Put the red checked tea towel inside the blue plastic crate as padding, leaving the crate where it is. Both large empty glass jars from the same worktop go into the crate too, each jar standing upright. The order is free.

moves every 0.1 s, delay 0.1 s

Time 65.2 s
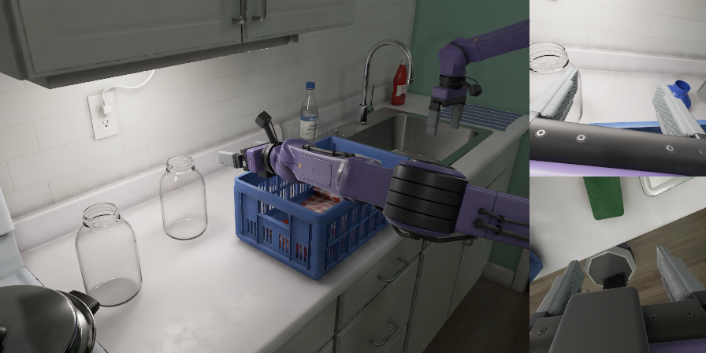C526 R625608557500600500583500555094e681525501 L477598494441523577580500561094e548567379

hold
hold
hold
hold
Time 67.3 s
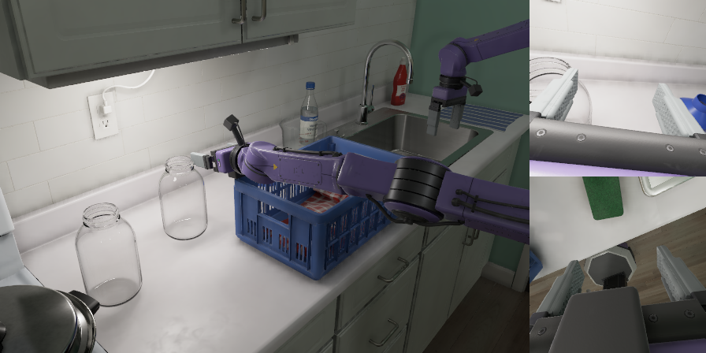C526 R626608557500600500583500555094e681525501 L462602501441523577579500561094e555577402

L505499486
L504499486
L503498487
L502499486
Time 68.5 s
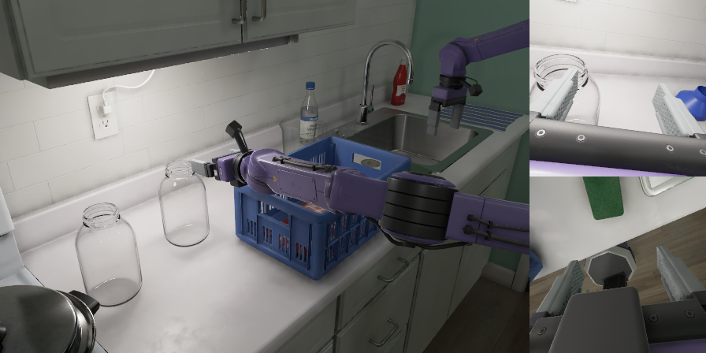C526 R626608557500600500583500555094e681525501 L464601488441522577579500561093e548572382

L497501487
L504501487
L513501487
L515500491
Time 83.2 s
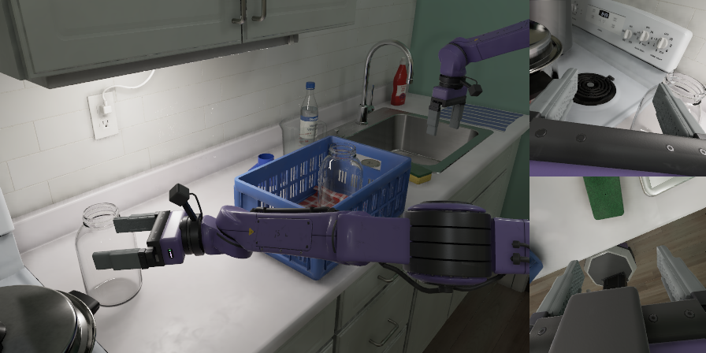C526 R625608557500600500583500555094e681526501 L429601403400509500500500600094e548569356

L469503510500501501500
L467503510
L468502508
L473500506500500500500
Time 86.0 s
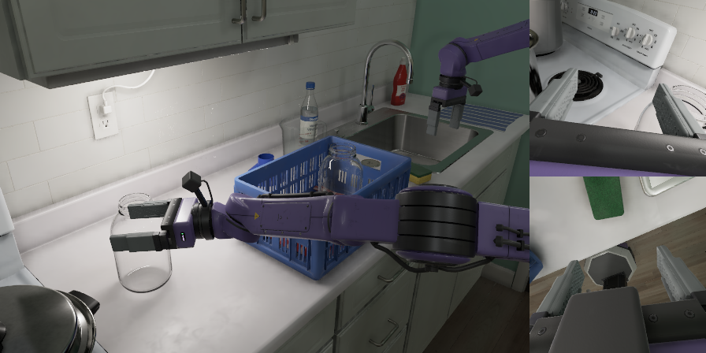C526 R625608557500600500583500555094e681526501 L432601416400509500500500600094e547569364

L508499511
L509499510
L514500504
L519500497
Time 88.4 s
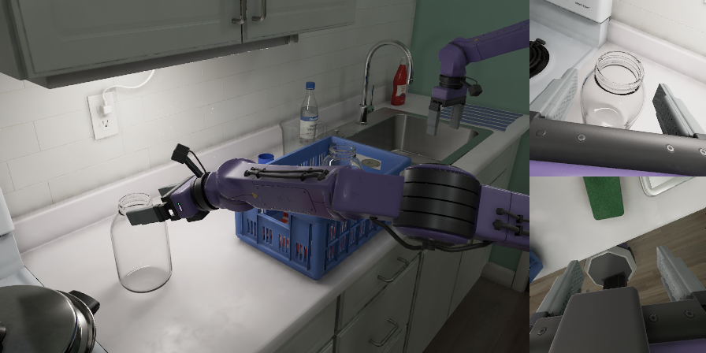C526 R625608557500600500583500555094e681525501 L435604439414538534537500593094e548564368

L473503512
L478502510
L485503506
hold
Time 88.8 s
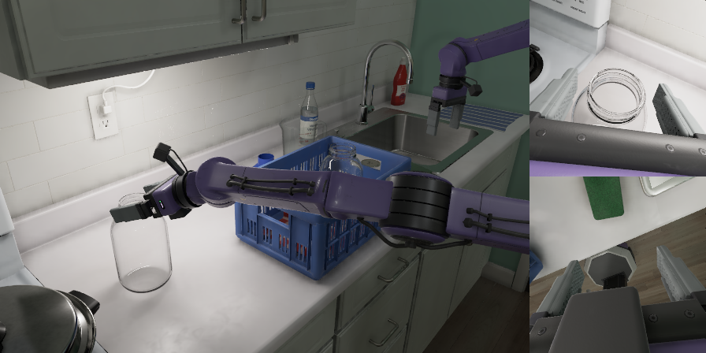C526 R625608557500600500583500555094e681525501 L427605443414538534537500593094e548573383

hold
L499501498500500501460
L500500499500500500460
L500500499500500500460
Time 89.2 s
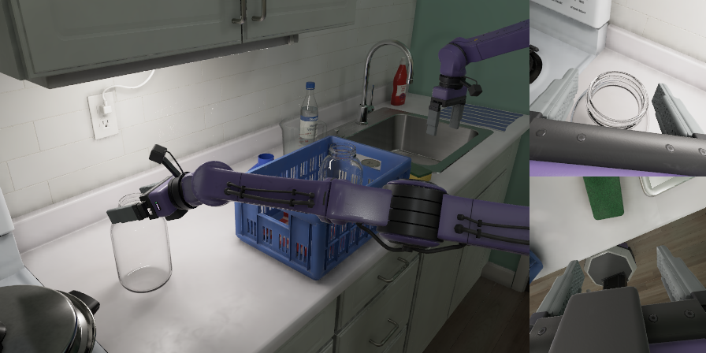C526 R625608557500600500583500555094e681525501 L426606443414538534537500593076e549579388

L500500500500500500460
L500500500500500500490
L500500500501500500490
L500500499501500500490
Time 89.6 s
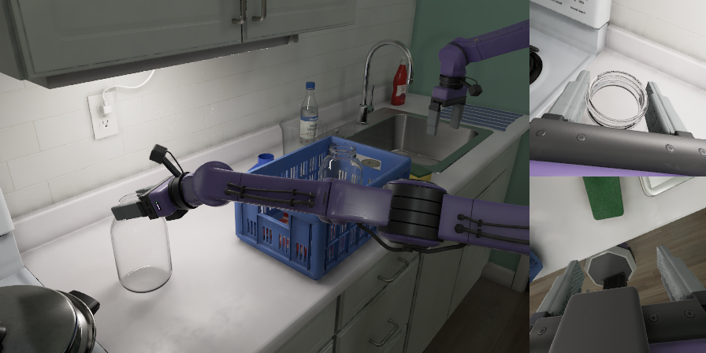C526 R626608557500600500583500555094e681526501 L426605443414538534537500593066e549579388

hold
hold
hold
hold
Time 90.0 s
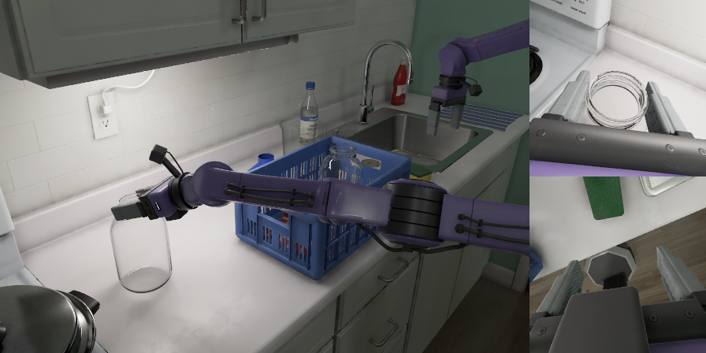C526 R625608557500600500583500555094e681526501 L426605443414537534537500593066e549578388

L500500500
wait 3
L501491499
L502480498500499500500
L504463496
L506447494
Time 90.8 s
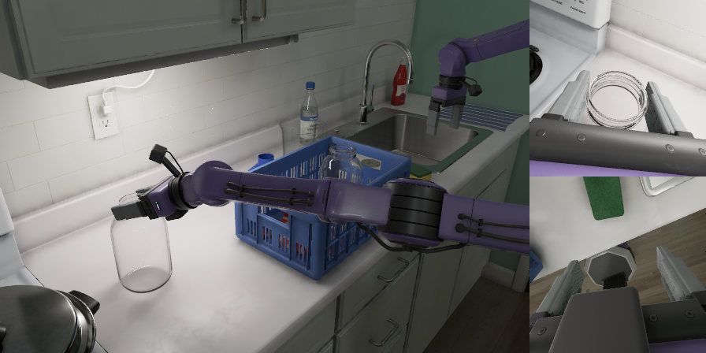C526 R625608557500600500583500555094e681526501 L426605443414538534537500593066e549577387

L509435494
L510429493
L510427493
L510428493
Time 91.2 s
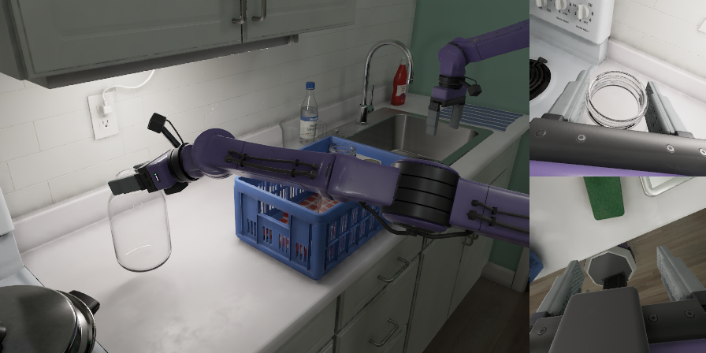C526 R625608557500600500583500555094e681526501 L428588441414538533536500593066e549567382

L510430493501499500500
L510433494
L509442495
L508454496
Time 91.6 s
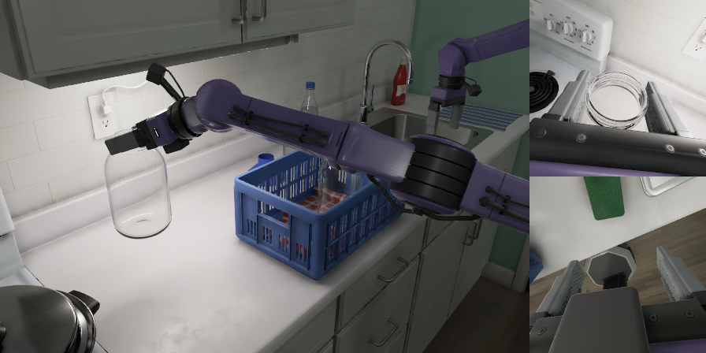C526 R625608557500600500583500555094e681526501 L430567439414538533535500594066e551558380

L505472498
hold
hold
L501497500
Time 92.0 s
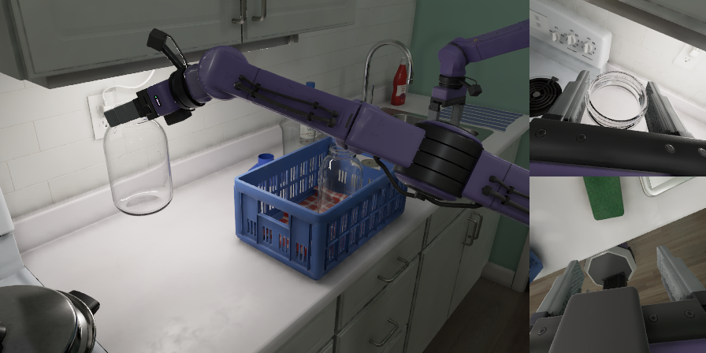C526 R625608557500600500583500555094e681526501 L432556438414538533535500594066e552555382

hold
L502497500500500501500
hold
hold
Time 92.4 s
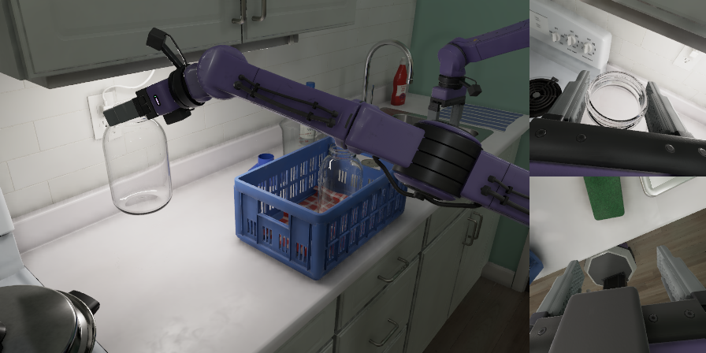C526 R625608557500600500583500555094e681526501 L432556438413538533535500594066e552555383

hold
L513496506500502500500
L525496513500504500500
L543494523500506500500e508468460
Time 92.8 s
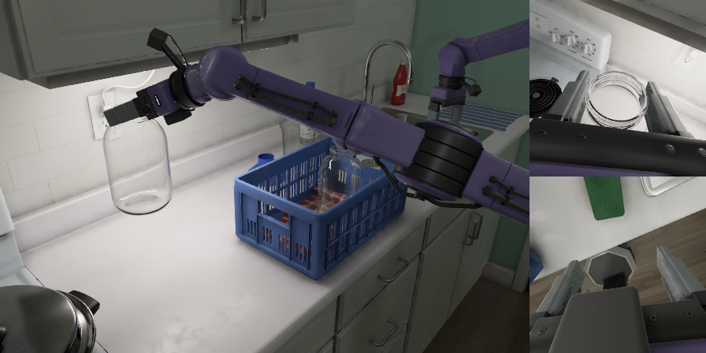C526 R625608557500600500583500555094e681526501 L432556438414538533536500593066e552555382

L556495529500508500500e512466459
L565495534501509500500
L568496536500510500500
L569496539500511500500
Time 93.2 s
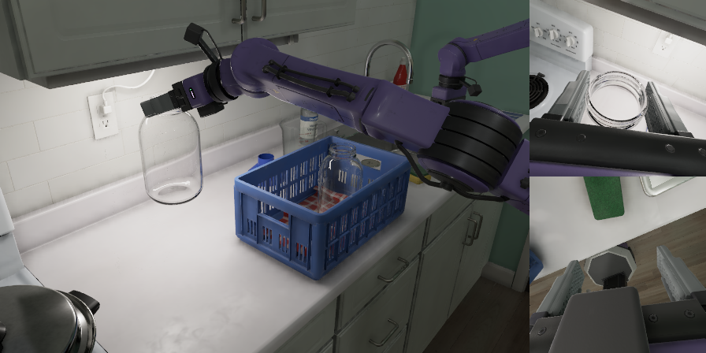C526 R625608557500600500583500555094e681525501 L449555447416538540543500590066e555545370

L568496540500511501500
L568496541500511500500
L568496542500511501500
L568497544500512500500
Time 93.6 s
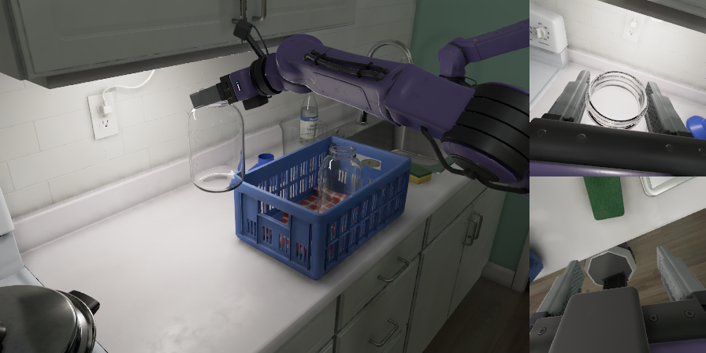C526 R625608557500600500583500555094e681525501 L469554460421538549553500585066e559538363

L567498545500513501500
L566500547500513500500
L564503547500513501500
L560513544500512500500e506493514
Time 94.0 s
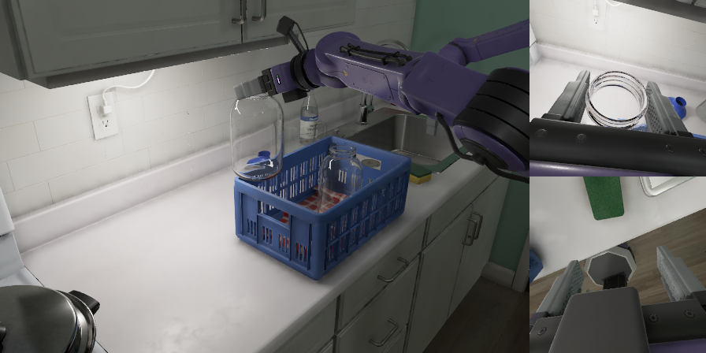C526 R625608557500600500583500555094e681525501 L489554473429538559564500577066e562535363

L554525539500511500500e503497514
L540541528500509500500
L526554518
L512562508
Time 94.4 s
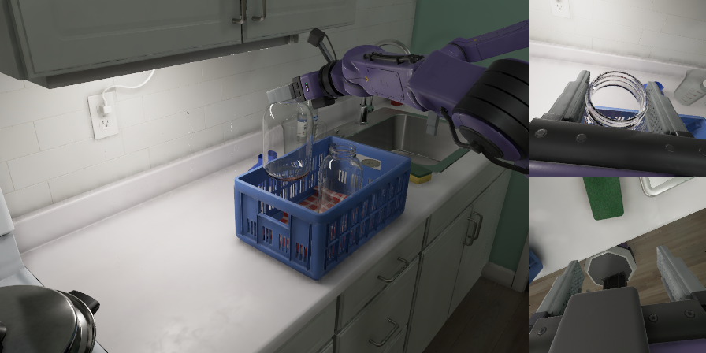C526 R626608557500600500583500555094e681525501 L505563486436537567572500569066e563534368

L505566502
L502564500
L502560499
L502549499
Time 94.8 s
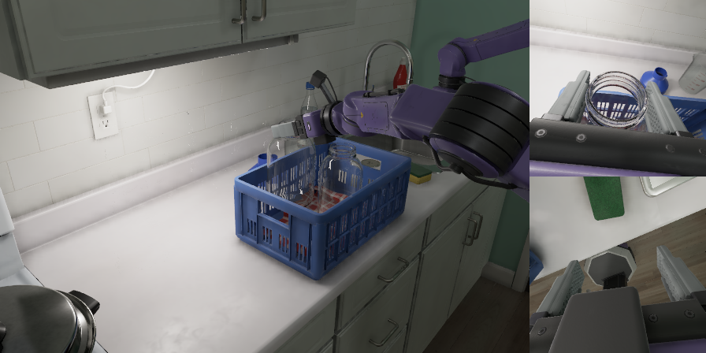C526 R625608557500600500583500555094e681525501 L507583487436537568573500568066e558540370

L502538499
L502527499
L502521499
L502518499
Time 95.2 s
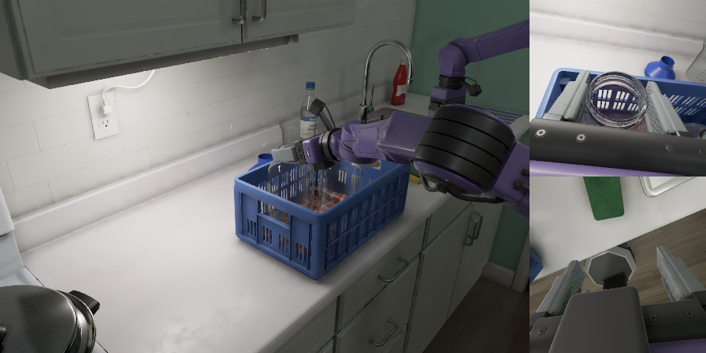C526 R625608557500600500583500555094e681525501 L507596487437537568573500568066e554547371

L502517499500500500528
L501512499
L501507499
hold
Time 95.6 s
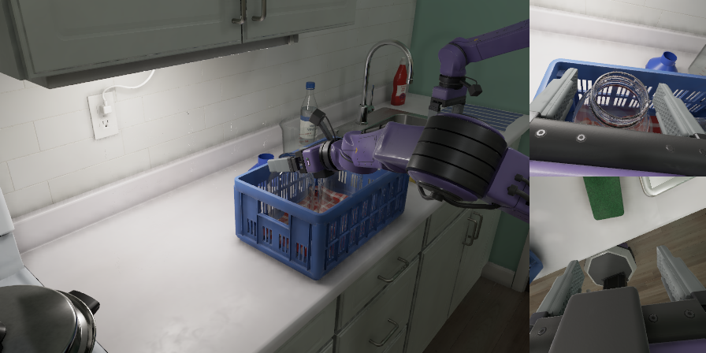C526 R626608557500600500583500555094e681525501 L507601487437537568573500568094e553550372

hold
hold
hold
hold
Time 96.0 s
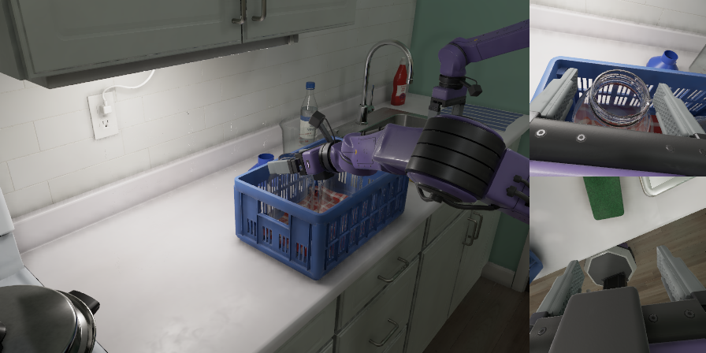C526 R625608557500600500583500555094e681525501 L507601487437537568573500568094e553550372

hold
hold
L505490495
L510480489
L517466482
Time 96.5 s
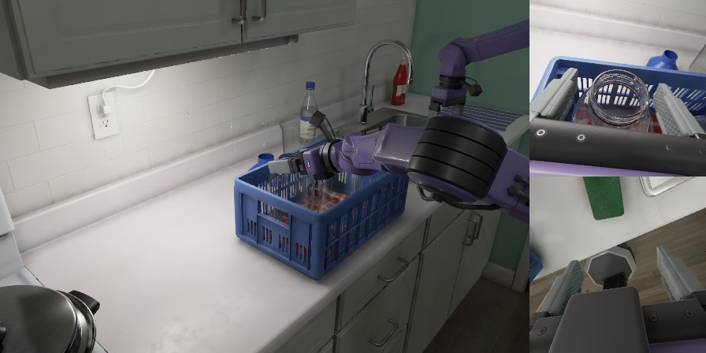C526 R625608557500600500583500555094e681525501 L508600486437537568573500568094e553550372

L523459475
L530456469e516475462
L535457463e519477456
L539458459e521480451
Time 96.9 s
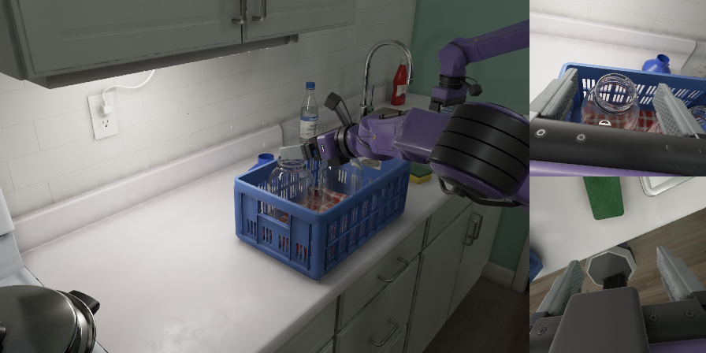C526 R625608557500600500583500555094e681525501 L515588479437537568573500568094e556544363

L540460457
L540462458e517497449
L537466460e510511453
L531472467e503520461
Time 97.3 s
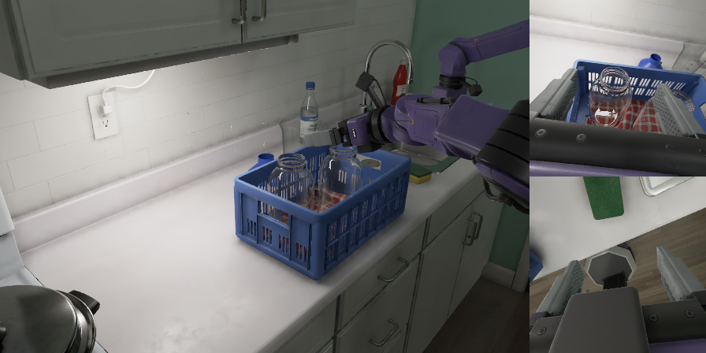C526 R626608557500600500583500555094e681525501 L527576466437537568573500568094e562539348

L523479475e499522471
L514487485
hold
hold
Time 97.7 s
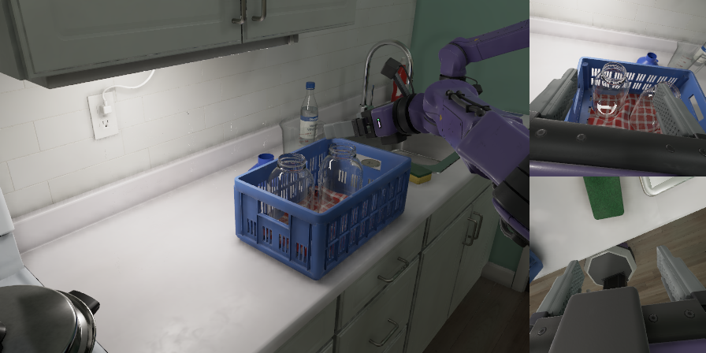C526 R625608557500600500583500555094e681525501 L534569458437537568573500568094e563545337

hold
hold
hold
hold
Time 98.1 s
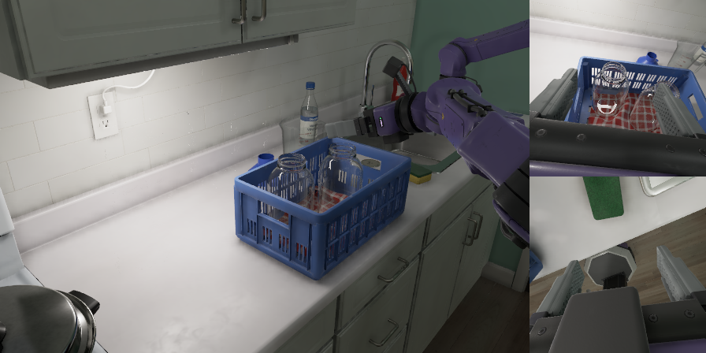C526 R626608557500600500583500555094e681525501 L535569458437537568573500568094e563545337

hold
hold
hold
hold
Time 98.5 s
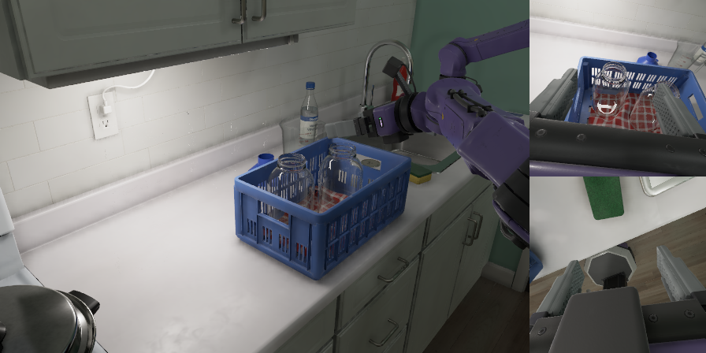C526 R625608557500600500583500555094e681525501 L535569458437537568573500568094e563545337

hold
hold
hold
hold
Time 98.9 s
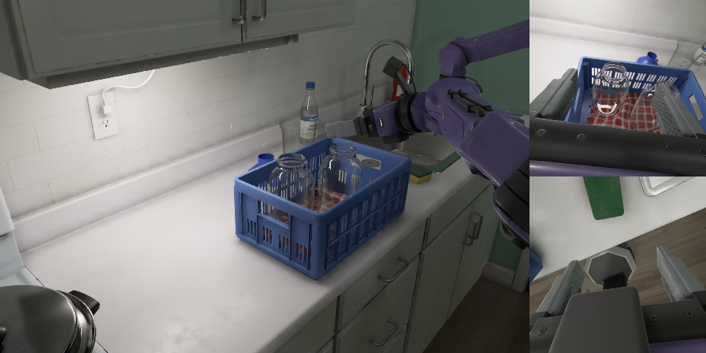C526 R626608557500600500583500555094e681525501 L535569458437537568573500568094e563545337

done
